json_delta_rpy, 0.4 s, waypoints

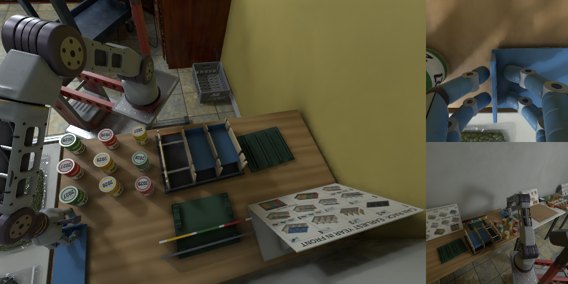R 421 -627 831, 0 1 -100, 56 -83 -1, 16, tips 18 -16 147, 18 16 146, -18 16 146, -18 -16 147. Base. Camera 791 -529 1561, -6 47 -88, 93 34 12

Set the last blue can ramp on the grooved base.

{"arm": {"position": {"x": 0.0, "y": 0.0, "z": 0.3}, "rotation": {"roll": 0.0, "pitch": 0.0, "yaw": -0.5}, "grip": 0.03, "thumb": {"thumb_x": 0.0, "thumb_y": 7.0, "thumb_z": 0.0}, "index": {"index_x": 0.0, "index_y": -6.1, "index_z": 0.0}, "middle": {"middle_x": 0.0, "middle_y": -6.1, "middle_z": 0.0}, "ring": {"ring_x": 0.0, "ring_y": 7.6, "ring_z": 0.1}}}
